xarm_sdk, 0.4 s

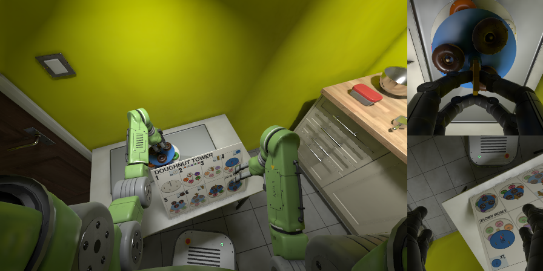R 345 -173 281, 0 0 -100, 0 100 0, 126, tips 18 -74 147, 18 74 147, -18 74 147, -18 -74 147. L 546 274 138, 10 -15 -98, 90 43 3, 0, tips 18 8 144, 18 -8 143, -18 -5 142, -18 5 143. Base. Camera 100 5 885, 58 5 -81, 8 -100 0
right.set_servo_cartesian([345.3, -173.3, 281.3, 179.9, 0.1, 180.0])
right.set_gripper_position(850)
right.move_thumb(18.4, -73.9, 146.7)
right.move_index(18.4, 73.7, 146.7)
right.move_middle(-18.4, 73.7, 146.7)
right.move_ring(-18.4, -73.7, 146.7)
left.set_servo_cartesian([545.5, 273.9, 137.6, 178.4, 10.6, 115.0])
left.set_gripper_position(0)
left.move_thumb(18.5, 8.1, 143.7)
left.move_index(18.4, -7.8, 143.1)
left.move_middle(-18.4, -4.7, 142.4)
left.move_ring(-18.4, 4.7, 142.6)
base.move(0.0, 0.0, 0.0)

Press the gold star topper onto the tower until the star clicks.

right.set_servo_cartesian([347.3, -172.6, 280.9, 180.0, -0.1, 180.0])
right.move_thumb(18.4, -73.8, 146.7)
right.move_index(18.4, 73.6, 146.7)
right.move_middle(-18.4, 73.6, 146.7)
right.move_ring(-18.4, -73.6, 146.7)
left.set_servo_cartesian([544.7, 273.6, 129.9, 179.0, 11.1, 115.0])
left.move_thumb(18.5, -17.7, 127.9)
left.move_index(18.4, 29.1, 117.5)
left.move_middle(-18.4, 28.1, 118.6)
left.move_ring(-18.4, -28.2, 118.7)
base.move(0.0, 0.1, 0.0)
